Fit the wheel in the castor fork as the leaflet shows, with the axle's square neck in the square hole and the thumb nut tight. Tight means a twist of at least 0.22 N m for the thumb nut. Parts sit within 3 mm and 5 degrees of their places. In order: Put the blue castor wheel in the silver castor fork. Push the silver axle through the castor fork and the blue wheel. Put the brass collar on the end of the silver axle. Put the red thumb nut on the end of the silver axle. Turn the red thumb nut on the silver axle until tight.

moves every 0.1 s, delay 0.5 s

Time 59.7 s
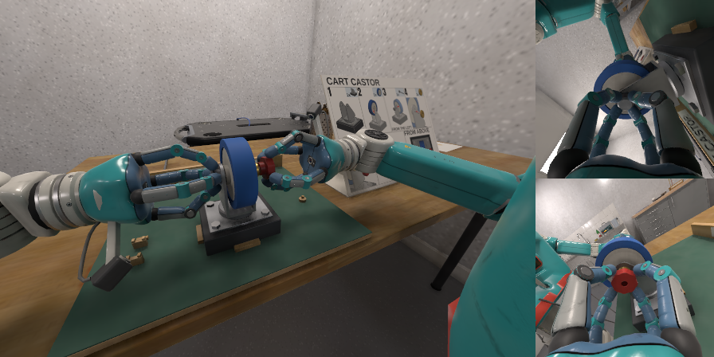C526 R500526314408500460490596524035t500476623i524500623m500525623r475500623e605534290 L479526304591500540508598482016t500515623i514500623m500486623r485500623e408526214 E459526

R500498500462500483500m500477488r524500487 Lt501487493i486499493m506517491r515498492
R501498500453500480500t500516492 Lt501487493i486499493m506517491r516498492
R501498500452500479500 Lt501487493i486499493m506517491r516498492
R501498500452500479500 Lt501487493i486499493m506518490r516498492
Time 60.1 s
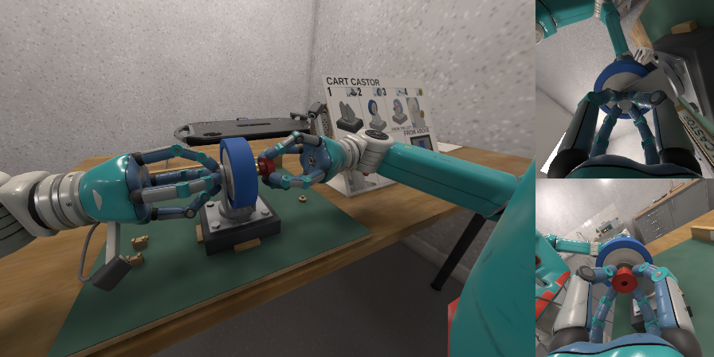C526 R500526314408500460489596525032t500477623i522500624m500523623r477500624e605534289 L479526304591500540508598482016t500515623i514500623m500486623r485500623e408526214 E459526

R501498500452500479500 Lt501487493i486499493m506518490r516498492
R501498500452500479500 Lt501487493i486499493m506517491r516498492
R501498500452500479500 Lt501487493i486499493m506517491r516498492
R501498500452500479500 Lt501487493i486499493m506517491r516498492
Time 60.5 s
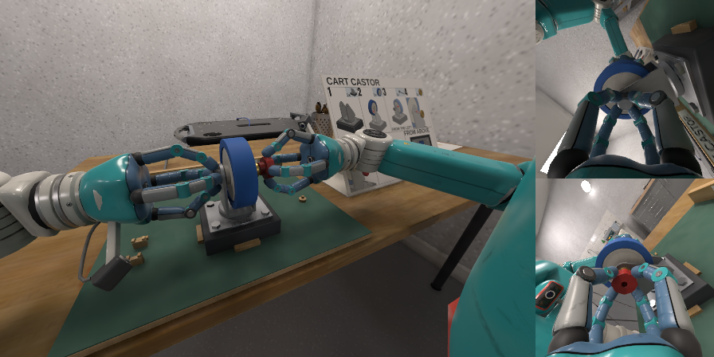C526 R500526314408500460510597478030t500479623i521500623m500522622r478500623e609529294 L480526304591500540508598482016t500515623i514500623m500486623r485500623e408526214 E459526

R501498500452500479500 Lt501487493i486499493m506518490r516498492
R501498500452500479500 Lt501487493i486499493m506518490r516498492
R501498500452500479500 Lt501487493i486499493m506517491r516498492
R501498500453500479500 Lt501487493i486499493m506517491r516498492
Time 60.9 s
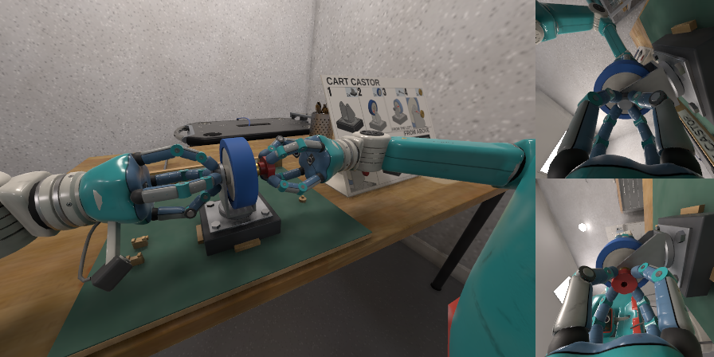C526 R500526314409500459535550421030t500479623i521500623m500522622r478500623e613519301 L480526304591500541508598482016t500515623i514500623m500486623r485500623e408526214 E459526

R501498500453500479500 Lt501487493i486499493m506517491r516498492
R501498500452500479500 Lt501487493i486499493m506518490r516498492
R501498500452500479500 Lt501487493i486499493m506518491r516498492
R500498500452500479500 Lt501487493i486499493m506517491r516498492
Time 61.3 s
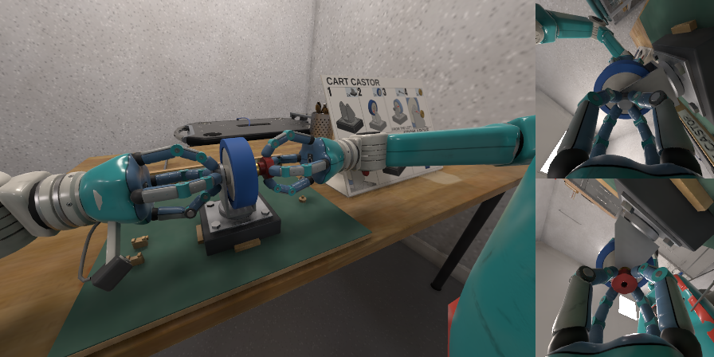C526 R500527313409500459539473412030t500479623i521500623m500522622r478500623e615509309 L480526304591500541508598482016t500515623i514500623m500486623r485500623e408526214 E459526

R500498500452500479500 Lt501487493i486499493m506517491r516498492
R501498500452500479500 Lt501487493i486499493m506518490r516498492
R501498500452500479500 Lt501487493i485499493m506518490r516498492
R500498500451500479500 Lt501487493i485499493m506518490r516498492
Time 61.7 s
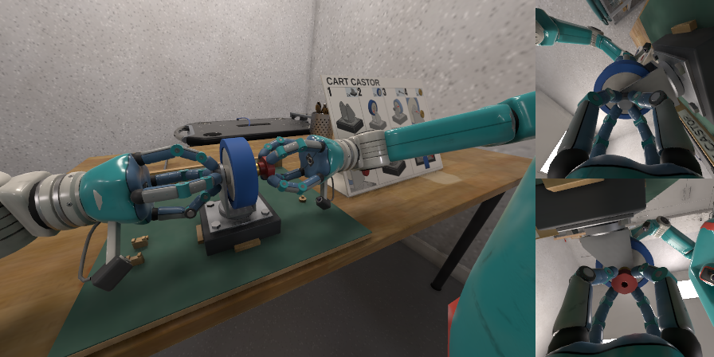C526 R500526313409500459520413455030t500479623i521500623m500522622r478500623e614500315 L480526304591500541508598482016t500515623i514500623m500486623r485500623e408526214 E459526

R500498500452500479500 Li485499493m506517491r516497492
R500498500452500479500 Lt501487493i486499493m506517491r516497492
R500499500452500479500 Lt501487493i486499493m506518490r516497492
R501499500452500479500 Lt501487493i486499493m506518490r516497492
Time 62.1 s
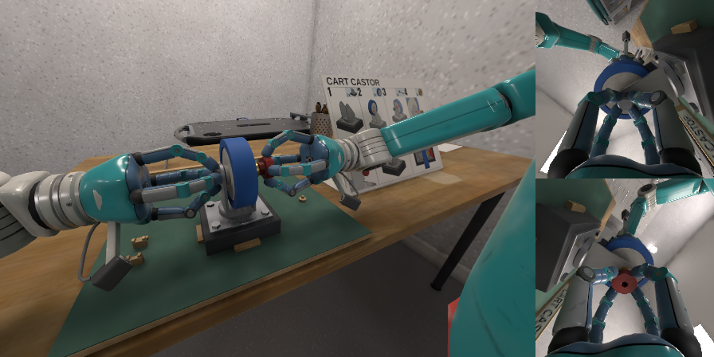C526 R500526313409500460489404526030t500479623i521500623m500522622r478500623e611492321 L479526304591500541508598482016t500515623i514500623m500486623r484500623e408526214 E459526

R501499500452500479500t500512494i481500491m500483492r518500492 Li486499493m506518491r516497492
R500499500452500479500t500504499i493500498m500494498r506500498 Li486499493m506517491r516497492
R500499500459500482500t500499500i501500500m500501500r499500500 Li486499493m506517491r516497492
R501499500493500497500t500498500i502500500m500502500r498500500 Lt501487493i486499493m506518490r516497492
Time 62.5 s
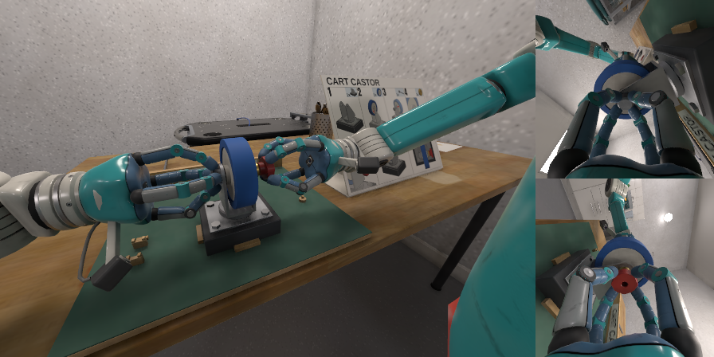C526 R500526313408500460465453581030t500479623i521500623m500522622r478500623e609486325 L479526304591500541508598482016t500515623i514500623m500486623r484500623e408526214 E459526

R500498499528500512500t500497500i503500500m500503500r497500500 Lt501487493i486499493m506518490r516497492
R500498499545500520500t500497500i503500500m500504500r496500500 Lt501487493i486499493m506518490r516497492
R500498499548500521500t500495500i506500500m500505501r495500500 Lt501487493i486499493m506518490r516497492
R500498499548500521500t500496500 Lt501487493i486499493m506518490r516497492
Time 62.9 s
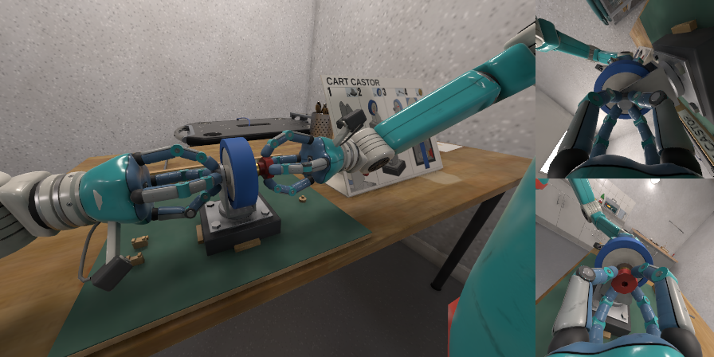C526 R500526314408500460462531587030t500478623i521500623m500522622r478500623e606482327 L480526304591500541508598482016t500515623i514500623m500486623r484500623e408526214 E459526

R500498499549499521500 Lt501487493i486499493m506517490r516497492
R501498499548500521500m500502500 Lt501489495i488499494m505515492r514497493
R501498499548500522500 Lt501489495i488499494m505515492r514497493
R501498499548500522500 Lt501491496i490499495m504513494r512497495
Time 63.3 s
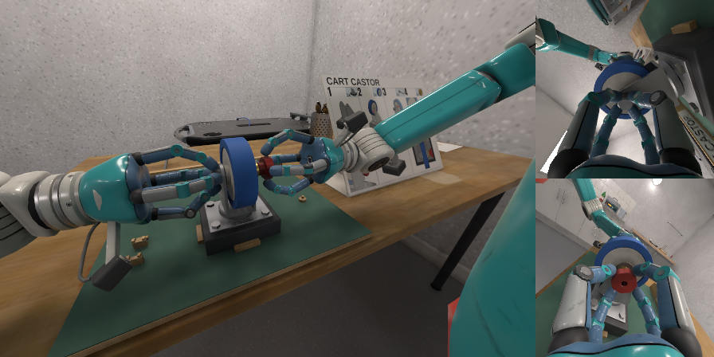C526 R500526314408500460460506592037t500474623i525500623m500525622r474500623e607483327 L479526304591500540508598482016t500515623i514500623m500486623r484500623e408526214 E459526

R500498500548500521500 Lm504514493r512497494
R500498500548500521500 Lm504514493r512497494
R501499500548500521500 Lm504514493r512497494
R501499499548500521500 Lm504514493r512497494
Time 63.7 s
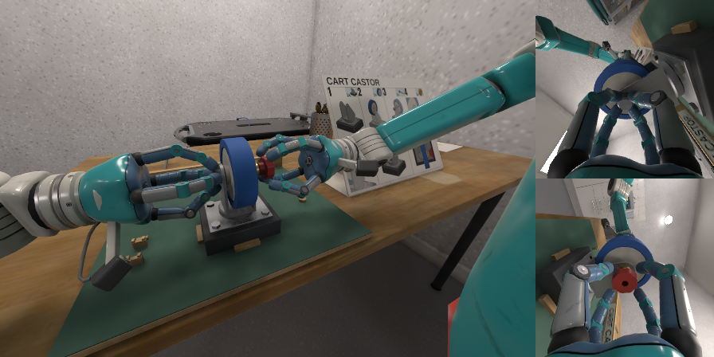C526 R500526313408500460470433568045t500471623i530500623m500528623r471500623e609487324 L479526304591500540508598482016t500515623i514500623m500486623r484500623e408526214 E459526

R500498499548500521500 Lm504514493r512497494
R500498499548500521500 Lm504514493r512497494
R501498499547500521500 Lm504514493r512497494
R501498500548500521500 Lm504514493r512497494
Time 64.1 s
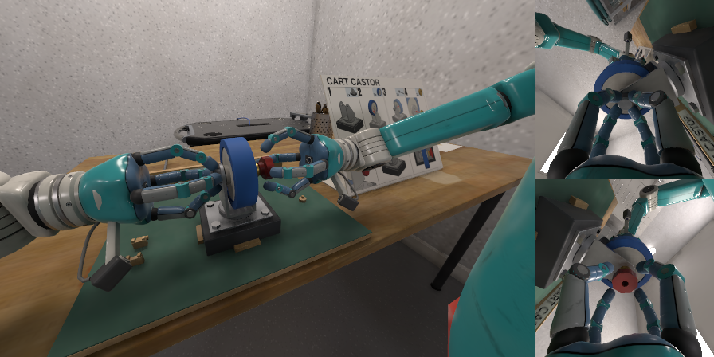C526 R500526313409500459499400503046t500470623i530500623m500529623r471500623e612494320 L479526304591500540508598482017t500516623i515500623m500486623r484500623e408526214 E459526

R500498500548500521500 Lm504514493r512497494
R500498499548500521500 Lm504514493r512497494
R501499499547500521500 Lm504514493r512497494
R501498500547500522500 Lm504514493r512497494
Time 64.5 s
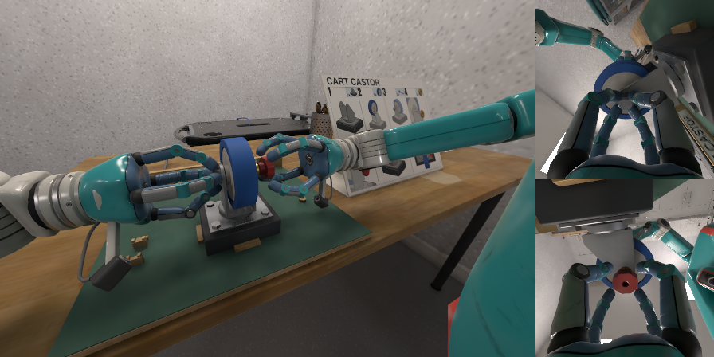C526 R500526313409500459528428437046t500470623i530500623m500529623r471500623e614501314 L479526304591500540508598482017t500516623i515500623m500486623r484500623e408526214 E459526

R500498500548500522500 Lm504514493r512497494
R500499499548500521500 Lm504514493r512497494
R500499499547500521500 Lm504514493r512497494
R500498499548500521500 Lm504514493r512497494
